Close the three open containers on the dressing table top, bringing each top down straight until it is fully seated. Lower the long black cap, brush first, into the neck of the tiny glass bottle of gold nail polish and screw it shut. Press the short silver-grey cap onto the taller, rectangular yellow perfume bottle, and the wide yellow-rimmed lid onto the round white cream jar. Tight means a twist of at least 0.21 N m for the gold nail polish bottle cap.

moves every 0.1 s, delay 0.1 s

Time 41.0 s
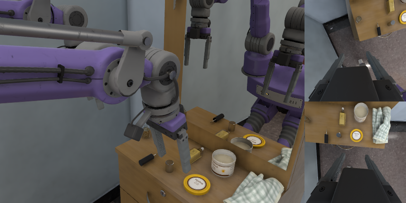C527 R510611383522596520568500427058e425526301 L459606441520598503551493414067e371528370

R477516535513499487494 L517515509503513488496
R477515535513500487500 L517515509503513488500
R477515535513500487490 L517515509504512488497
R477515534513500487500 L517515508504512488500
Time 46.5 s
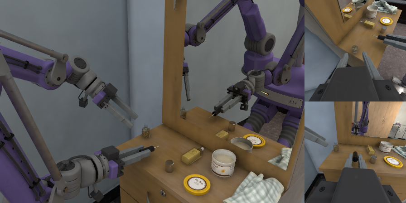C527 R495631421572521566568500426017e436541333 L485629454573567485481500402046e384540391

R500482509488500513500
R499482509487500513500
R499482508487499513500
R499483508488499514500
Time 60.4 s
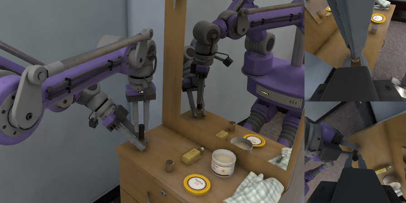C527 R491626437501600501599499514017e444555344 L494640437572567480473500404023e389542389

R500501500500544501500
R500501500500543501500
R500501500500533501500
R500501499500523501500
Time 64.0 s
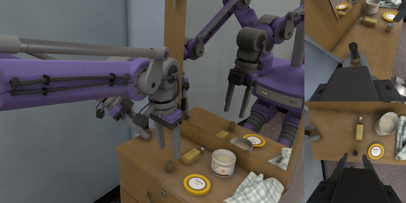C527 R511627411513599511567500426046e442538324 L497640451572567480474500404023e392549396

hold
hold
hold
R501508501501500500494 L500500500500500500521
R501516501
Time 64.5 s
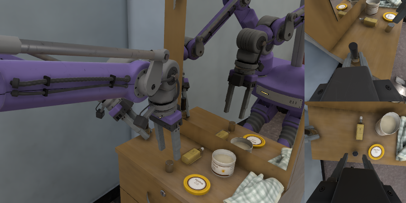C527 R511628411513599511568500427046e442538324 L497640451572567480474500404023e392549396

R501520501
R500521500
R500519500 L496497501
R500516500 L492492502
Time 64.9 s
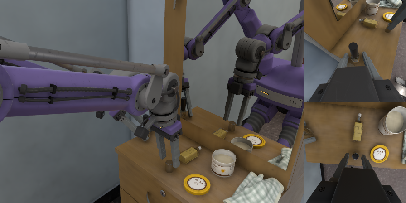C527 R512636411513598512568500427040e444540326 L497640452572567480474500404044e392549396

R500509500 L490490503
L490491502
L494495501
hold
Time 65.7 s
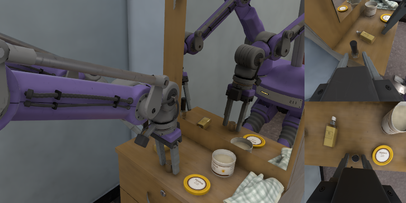C527 R512640411513598512567500426040e444541327 L492635453572567480474500404044e389546395

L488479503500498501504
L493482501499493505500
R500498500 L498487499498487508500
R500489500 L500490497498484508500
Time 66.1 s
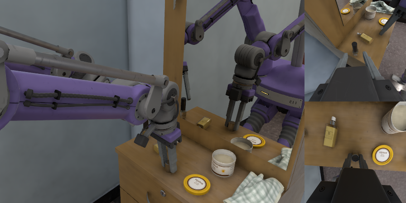C527 R512640411513598512567500426022e445541327 L488626454570569484479499402048e385541391

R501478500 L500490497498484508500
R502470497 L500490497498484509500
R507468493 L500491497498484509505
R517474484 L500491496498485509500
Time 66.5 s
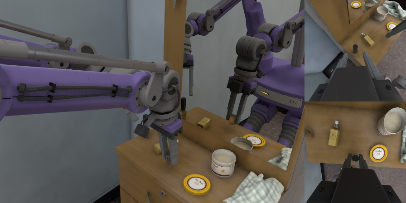C527 R512631411513598512567500426022e443539325 L488622453563578498503494400048e382536384

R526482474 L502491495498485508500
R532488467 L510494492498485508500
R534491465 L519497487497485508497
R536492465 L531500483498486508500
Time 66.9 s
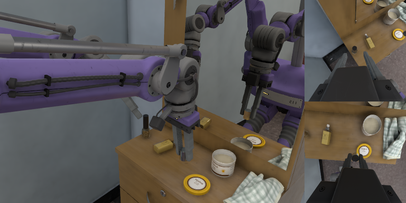C527 R522622400513598512567501426022e444537320 L489618450552585508527493404053e382534380

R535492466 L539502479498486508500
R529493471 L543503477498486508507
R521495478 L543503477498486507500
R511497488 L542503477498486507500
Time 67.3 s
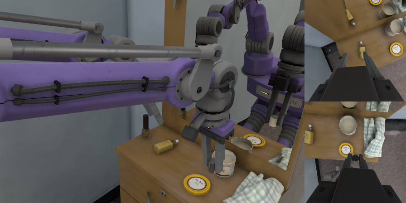C527 R537619386513598512567501426022e447537316 L505619441538591515548495412050e394541380

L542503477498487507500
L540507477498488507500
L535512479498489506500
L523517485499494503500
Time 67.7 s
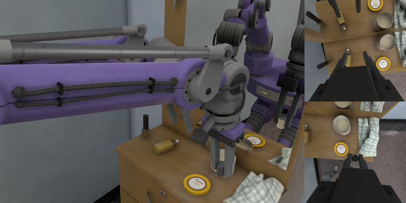C527 R540618382513598512567500426022e448537316 L524621431524595518565499424050e413558381

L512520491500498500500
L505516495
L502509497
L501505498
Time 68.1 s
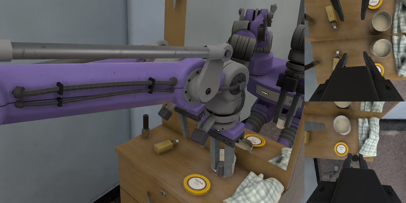C527 R540618382513598512567500426022e448537316 L530628426520596519569500428050e420568379

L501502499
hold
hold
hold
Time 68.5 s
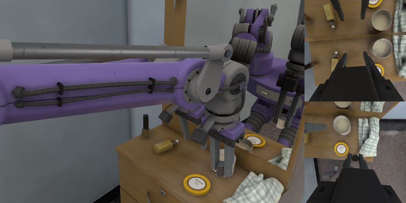C527 R540618383513598512567500426022e448537316 L531629426520596519569500428050e420568379

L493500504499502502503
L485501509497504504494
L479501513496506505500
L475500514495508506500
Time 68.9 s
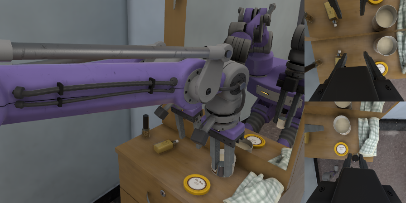C527 R540618383513598512567500426022e448537316 L527630428517597515566500425046e419568381

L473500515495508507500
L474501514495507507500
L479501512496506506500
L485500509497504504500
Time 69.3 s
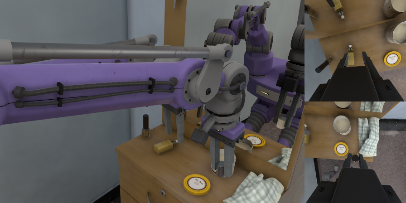C527 R540618383513598512567500426022e448537316 L515630435509599507557501418044e416566385

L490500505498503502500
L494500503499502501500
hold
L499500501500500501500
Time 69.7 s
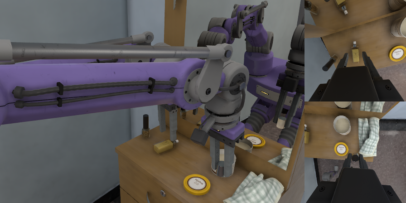C527 R540618383513598512567500426022e448537316 L511630437506600504554500416044e415566387

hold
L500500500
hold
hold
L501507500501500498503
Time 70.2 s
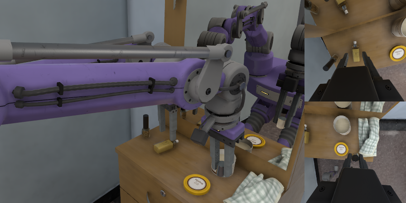C527 R540618383513598512567500426022e448537316 L511630437506600504554500416044e416566387

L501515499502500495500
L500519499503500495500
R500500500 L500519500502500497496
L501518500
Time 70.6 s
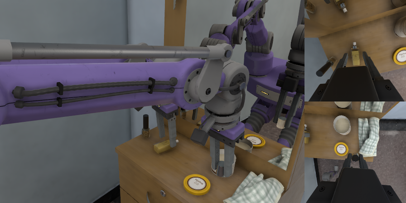C527 R539618382513598512567500426022e448537316 L512636437511599507554500416047e412561386

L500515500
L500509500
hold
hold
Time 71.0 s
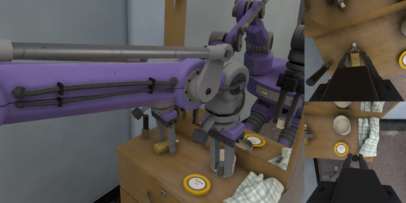C527 R540618383513598512567500426022e448537316 L512642437512599507554500416043e413561386

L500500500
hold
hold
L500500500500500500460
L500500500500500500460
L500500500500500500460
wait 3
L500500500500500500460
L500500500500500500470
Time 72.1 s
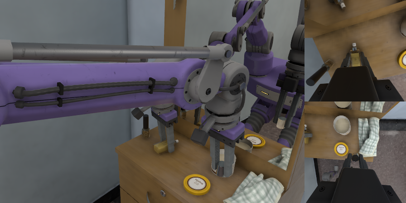C527 R540618383513598512567500426022e448537316 L512642437512599507554500416029e413561386

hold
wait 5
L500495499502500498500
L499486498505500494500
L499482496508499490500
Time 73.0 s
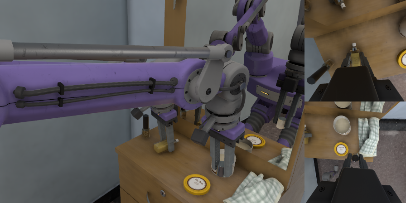C527 R540618383513598512567500426022e448537316 L512640436514599509554500416029e412560386

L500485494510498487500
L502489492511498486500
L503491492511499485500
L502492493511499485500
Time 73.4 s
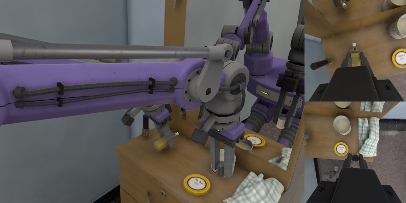C527 R540618383513598512567500426022e448537316 L512634434533591525556502417029e402547380

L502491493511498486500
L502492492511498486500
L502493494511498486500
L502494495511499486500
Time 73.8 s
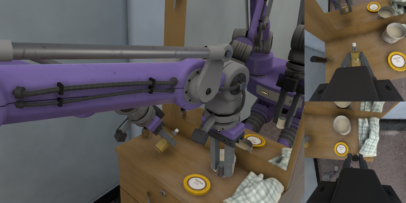C527 R540618383513598512567500426022e448537316 L513631430551576540559504419029e394539374

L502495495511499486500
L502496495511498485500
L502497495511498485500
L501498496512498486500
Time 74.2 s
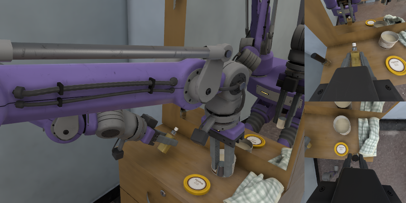C527 R540618383513598512567500426022e448537316 L514628428565555553561503421029e393537372

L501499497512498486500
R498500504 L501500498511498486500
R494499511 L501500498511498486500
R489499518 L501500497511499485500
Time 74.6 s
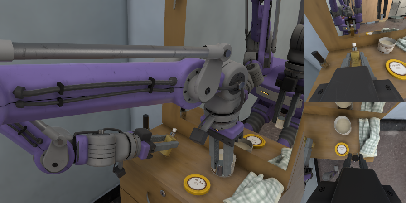C527 R539618384513598512567500426022e448537316 L514628427572530562564504424029e398541372

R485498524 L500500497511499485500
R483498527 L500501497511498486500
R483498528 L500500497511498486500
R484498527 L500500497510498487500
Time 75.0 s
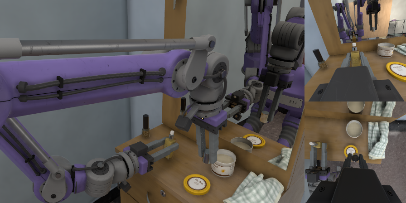C527 R532617395513598512567500426022e447538319 L514629425575503567567502425029e408550374

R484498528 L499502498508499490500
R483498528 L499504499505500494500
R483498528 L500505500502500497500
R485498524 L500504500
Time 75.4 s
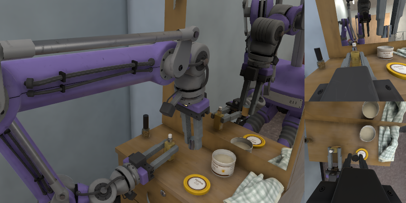C527 R525616407513598512567500426022e446540323 L514630425573486567567501426029e416560375

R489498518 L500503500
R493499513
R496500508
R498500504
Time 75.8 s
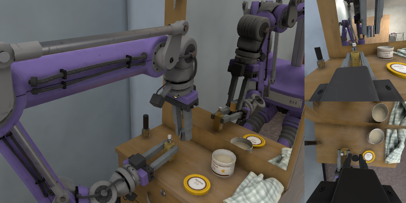C527 R521616414513598512567500426022e446542327 L514630425573485567568500426029e417561375

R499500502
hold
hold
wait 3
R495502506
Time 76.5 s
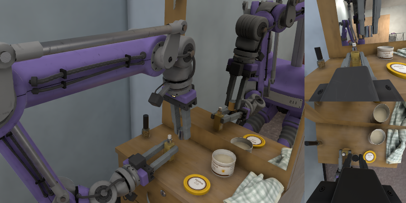C527 R520616415513598512567500426022e446542328 L514630425573485567568500426029e417561375

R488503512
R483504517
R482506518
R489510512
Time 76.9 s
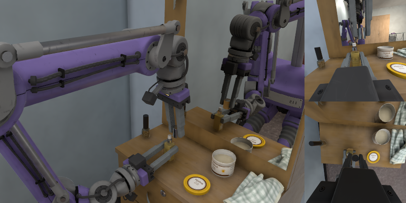C527 R515617420513598512567500426022e445543329 L514630425573485567568500426029e417561375

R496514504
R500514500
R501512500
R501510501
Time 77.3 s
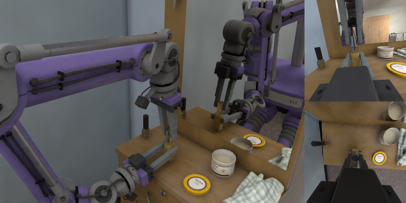C527 R512622422513598512567500426022e445544331 L514630425573485567568500426029e417561375

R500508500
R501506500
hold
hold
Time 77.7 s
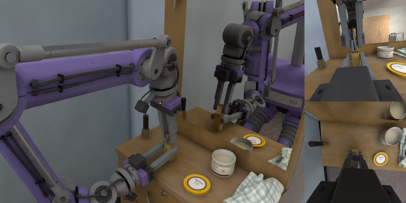C527 R512624423514598513567500426022e445544331 L514630425573485567568500426029e417561375

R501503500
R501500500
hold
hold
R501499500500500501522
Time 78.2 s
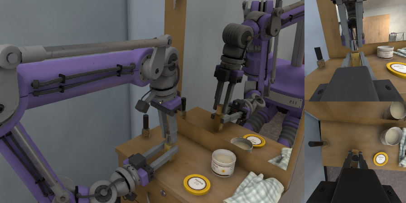C527 R512624423513598512567500426022e445544331 L514630425573486567568500426029e417561375

hold
hold
R500500500
hold
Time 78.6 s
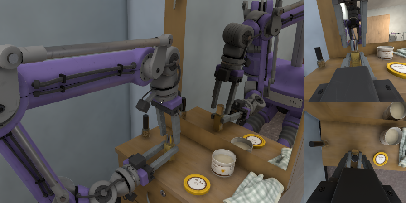C527 R512623423513598513567501426044e445544331 L514630425573485567568500426029e417561375

hold
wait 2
R500499500
R500492500
R501485500500500500504
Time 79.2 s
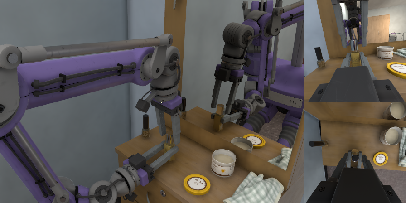C527 R512623422512598512567501426044e445544331 L514630425573485567568500426029e417561375

R503481496
R507480489500500499508 L501502500
R515487476501499498500 L501498500499500502500
R522496465502499498507 L501495501497500504500
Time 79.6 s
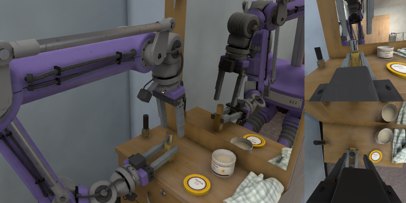C527 R514615419513598513567500426052e444542329 L514630425573486567568500426029e417561375

R524499459502500498500 L502495502493500507500
R524499457502500498511 L502497502490500511500
R524500458501500498500 L502499502488500513500
R524500459501500498500 L502500502488500513500
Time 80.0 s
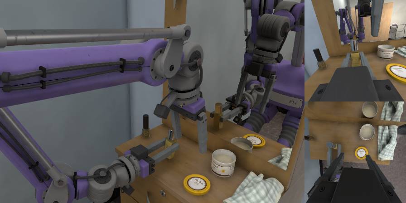C527 R525614401516597516568501427070e442536319 L515628425574503568568500426029e411553374

R520500466501500498500 L502500502488500513500
R515500475501500499500 L502499501488500513500
R507500487 L502499501488500513500
R502500496 L501500501488500513500
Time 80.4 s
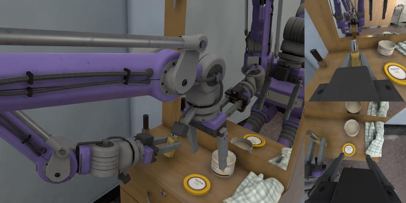C527 R533614387518597518568501427070e441533313 L516628426570530565568500427029e402543372

L501501502488500513500
L502502502488500513500
L502503501488500513500
L502503501488500512500
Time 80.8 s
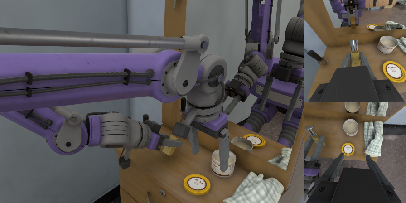C527 R533614387518597518568501427070e441533313 L516629427561555557568501427029e396539371

L503503502488500512500
L503505502488500513500
L503506503488499513500
L503506503488499513500
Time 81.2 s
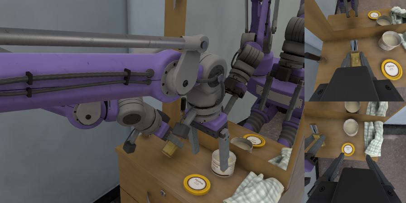C527 R533614387518597518568500427070e441533313 L518631428548575545568500427029e397540373

L503507503488500513500
L504508503488500512500
L504508503488500512500
L504507503488500513500
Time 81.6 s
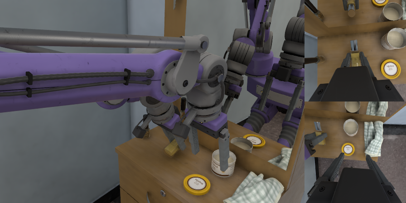C527 R533614387518597518568500427070e441533313 L519634429532590530568500427029e404547376

L504507503488500513500
L503508503488500512500
L503512503491500509500
L503515503494500506500
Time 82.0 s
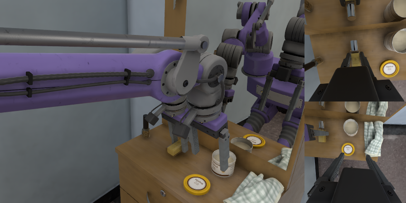C527 R533614387518597518568500427070e441533313 L521637430513598512568500427029e416563382

R500500500 L502512502497500503500
L501507501
L500503500
L500502500
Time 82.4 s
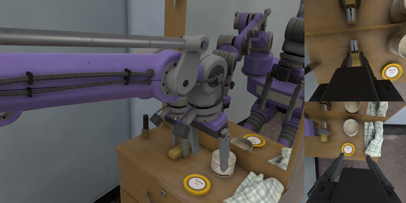C527 R533614387518597518568501427070e441533313 L522642431510599509568500427029e420572384

hold
hold
L500500500500500500500
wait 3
L500500500500500500515
L500500500500500500514
hold
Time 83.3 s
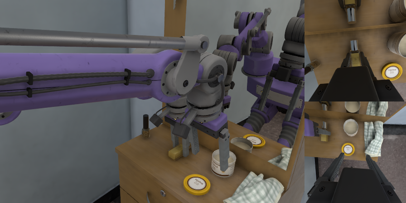C527 R533614387518597518568501427070e441533313 L522642431510599509568500427029e420572384

hold
hold
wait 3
L500498500
L500491500500500501500
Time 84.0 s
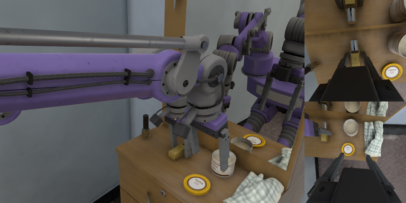C527 R533614387518597518568501427070e441533313 L522641431510599509568500427043e420572384

L498482500
L492472501
R498503503500500499504 L485464503
R495511510 L478459504
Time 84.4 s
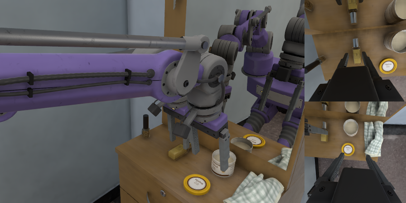C527 R533614387518597518568500427070e441533313 L519632431509599509568500427043e419570384

R492516516500500500506 L472460504
R492517518 L466467502
R493515514 L460477499
R495510509 L453487495
